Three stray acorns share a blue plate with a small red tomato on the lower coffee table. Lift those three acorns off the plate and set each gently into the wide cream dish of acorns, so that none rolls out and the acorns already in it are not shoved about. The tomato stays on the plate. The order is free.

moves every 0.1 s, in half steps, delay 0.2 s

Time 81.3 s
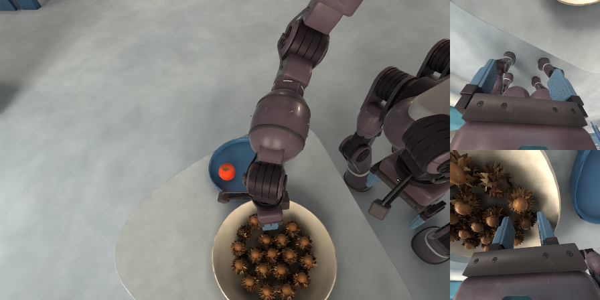C552 R500663320500600500493500600043e529597399 L564635310500600500453500588094e647608322

R515424563500500500540
R520442587501500499540
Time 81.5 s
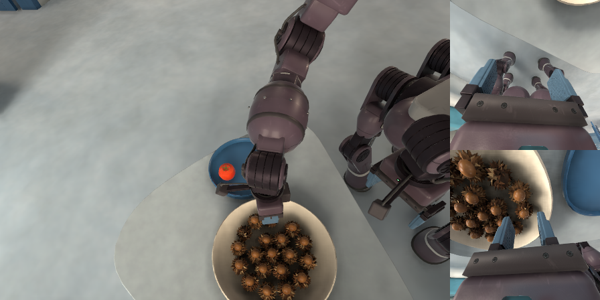C552 R501654323500600500493500600043e528597404 L564635310500600500453500588094e647608322

R522454597501500499540
R524466604501500499530
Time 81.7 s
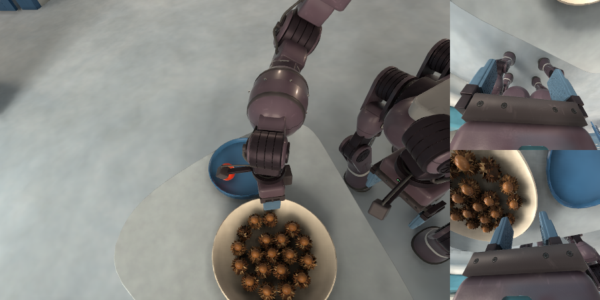C552 R503648331500600500493500600064e528597414 L564635310500600500453500588094e647608322

R524468604
R523470595e514480597
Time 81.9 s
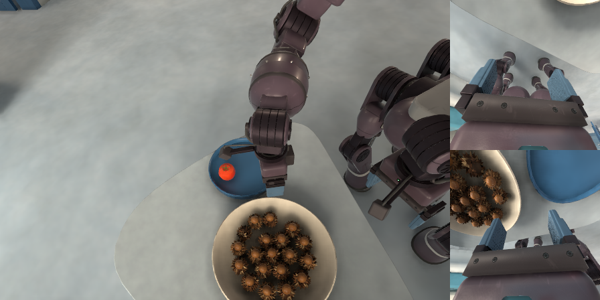C552 R505644342500600500493500600083e530597424 L564635310500600500453500588094e647608322

R520474584
R514480562
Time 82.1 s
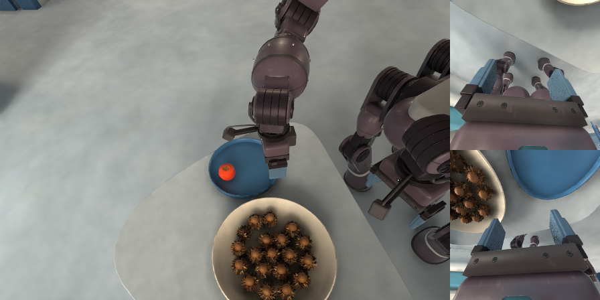C552 R507641351500600500493500600094e531595435 L564635310500600500453500588094e647608322

R510488542
R505494521
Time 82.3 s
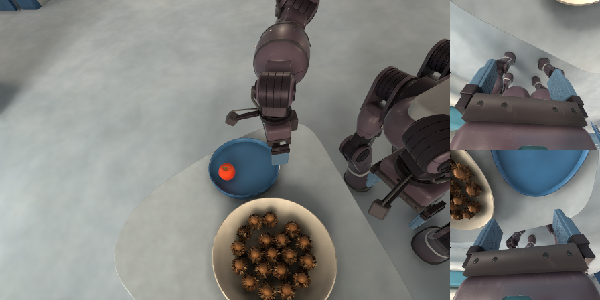C552 R509638358500600500493500600094e533593442 L564635310500600500453500588094e647608322

hold
hold
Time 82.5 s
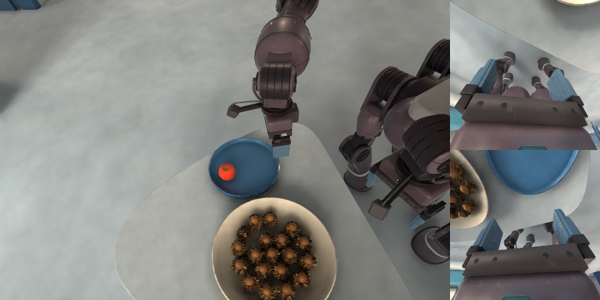C552 R510638361501600500493500600094e533592444 L564635310500600500453500588094e647608322

hold
hold
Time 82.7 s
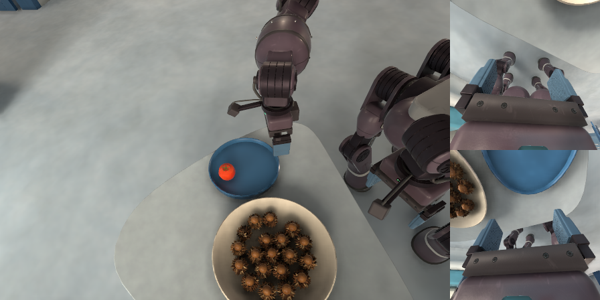C552 R510638361501600500493500600094e533592444 L564635310500600500453500588094e647608322

R500500500
hold
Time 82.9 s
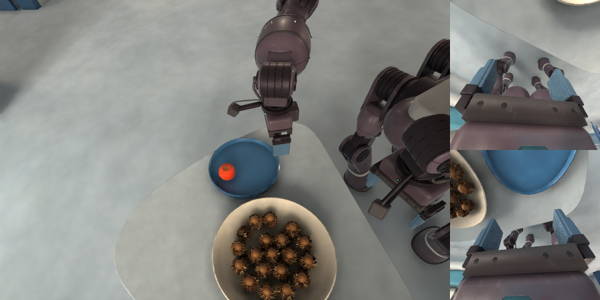C552 R510638361501600500493500600094e533592444 L564635310500600500453500588094e647608322

hold
hold
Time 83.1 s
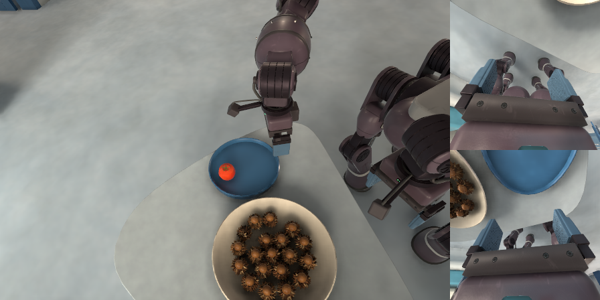C552 R510638361501600500493500600094e533592444 L564635310500600500453500588094e647608322

hold
hold
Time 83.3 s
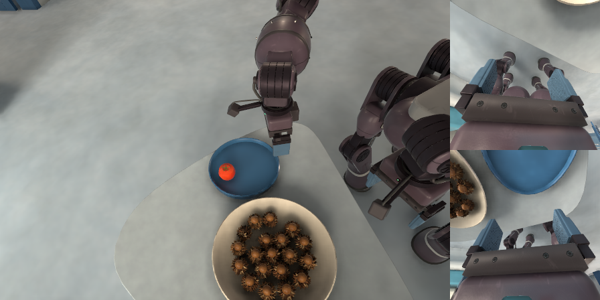C552 R510638361501600500493500600094e533592444 L564635310500600500453500588094e647608322

hold
hold
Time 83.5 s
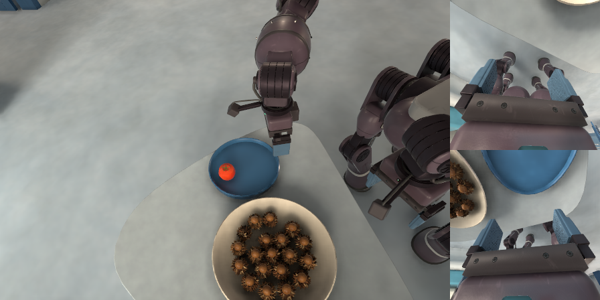C552 R510638361501600500493500600094e533592444 L564635310500600500453500588094e647608322

hold
hold
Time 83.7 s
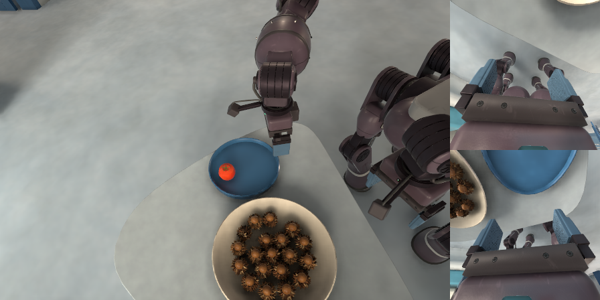C552 R510638361501600500493500600094e533592444 L564635310500600500453500588094e647608322

hold
hold
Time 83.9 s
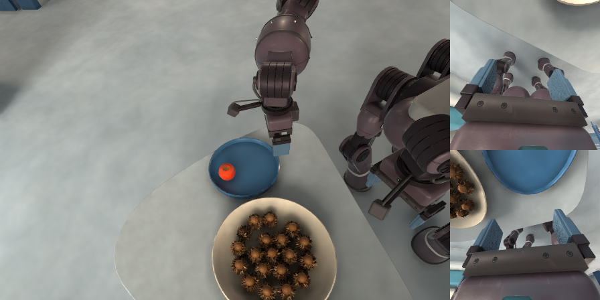C552 R510638361501600500493500600094e533592444 L564635310500600500453500588094e647608322

done
